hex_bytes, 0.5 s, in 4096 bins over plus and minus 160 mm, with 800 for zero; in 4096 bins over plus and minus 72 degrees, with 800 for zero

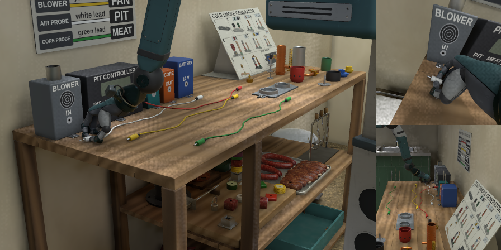R -262 396 1109, -37 88 -29, -66 -4 75, 1, tips 19 34 106, 20 55 107, 7 44 70. Base. Camera 1192, -1 30 95, 100 2 0

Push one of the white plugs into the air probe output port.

8147F27D6800800800FFF80D8007F98008008008018017C7800800800
